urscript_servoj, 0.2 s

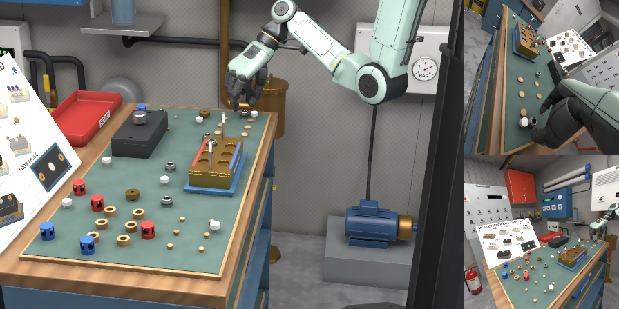R joints 57 2 111 39 -100 -82, 404 -269 53, 11 -14 -98, 84 55 2, 22, tips 19 28 148, 20 85 150, 8 53 89, -13 48 80. Torso joints 761. Base. Camera 672 1443 720, -12 -90 -43, -99 13 1
servoj([1.0013, 0.0353, 1.9412, 0.6798, -1.7524, -1.4336])
rq_move(206)
set_thumb([0.019, 0.028, 0.148])
set_index([0.020, 0.085, 0.150])
set_middle([0.008, 0.053, 0.089])
set_ring([-0.013, 0.048, 0.080])
set_torso([0.761])
set_base([0.000, 0.000, 0.0000])

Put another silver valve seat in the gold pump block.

servoj([1.0010, 0.0222, 1.8982, 0.6730, -1.7093, -1.4675])
rq_move(226)
set_thumb([0.020, 0.034, 0.148])
set_index([0.021, 0.077, 0.150])
set_ring([-0.014, 0.048, 0.080])
